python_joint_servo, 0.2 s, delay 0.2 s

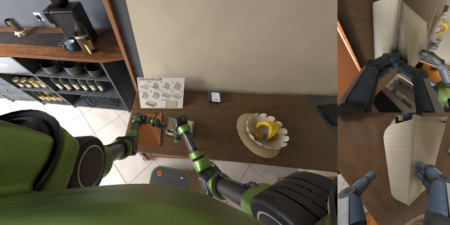R joints -33 4 89 13 -111 36, 424 1 96, 31 0 -95, 95 0 31, 89, tips 0 -48 146, 12 59 148, -12 58 147. L joints 15 15 44 83 -103 58, 478 108 74, 1 -78 -63, 1 -63 78, 0, tips 0 2 142, 12 3 144, -12 4 143. Torso joints 810. Base. Camera 99 13 970, 50 9 -86, 18 -98 0
right.servo_j([-0.577, 0.067, 1.558, 0.220, -1.943, 0.627])
right.gripper.move(0.089)
right.move_thumb(0.000, -0.048, 0.146)
right.move_index(0.012, 0.059, 0.148)
right.move_middle(-0.012, 0.058, 0.147)
left.servo_j([0.260, 0.266, 0.761, 1.455, -1.794, 1.013])
left.gripper.move(0.000)
left.move_thumb(0.000, 0.002, 0.142)
left.move_index(0.012, 0.003, 0.144)
left.move_middle(-0.012, 0.004, 0.143)
torso.move(0.810)
base.move(0.000, 0.000, 0.000)

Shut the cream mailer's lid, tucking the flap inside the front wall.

right.servo_j([-0.576, 0.068, 1.556, 0.221, -1.945, 0.627])
right.gripper.move(0.083)
right.move_index(0.012, 0.054, 0.148)
right.move_middle(-0.012, 0.051, 0.148)
left.servo_j([0.258, 0.268, 0.750, 1.452, -1.789, 1.007])
left.move_thumb(0.000, 0.002, 0.143)
left.move_index(0.012, 0.002, 0.144)
left.move_middle(-0.012, 0.001, 0.144)
